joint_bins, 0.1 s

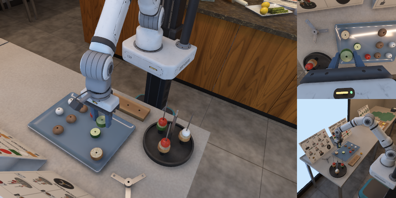R joints -19 39 88 0 52 13, 626 198 160, 0 0 -100, 11 -99 0, 42. Torso joints 522. Base. Camera 931 534 708, -63 -35 -70, -57 82 10

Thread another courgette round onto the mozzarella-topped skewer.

123 122 130 128 132 133 90 128 128 128 128
